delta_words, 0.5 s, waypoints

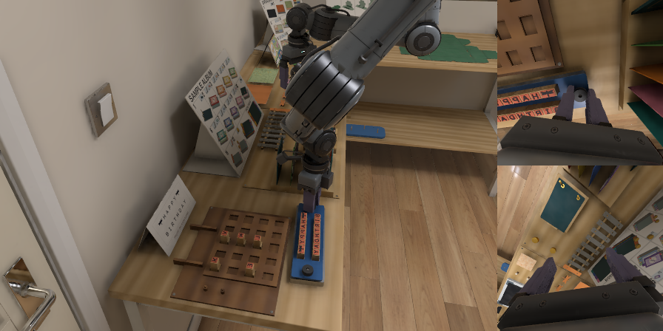R 150 526 1220, 0 100 0, -84 0 -55, 94. L 157 696 788, 0 100 0, 53 0 85, 24. Base. Camera 735, -1 58 81, 100 2 0

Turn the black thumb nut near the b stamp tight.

R right 0 L right 0 tipaway 0 open 12 B500500500
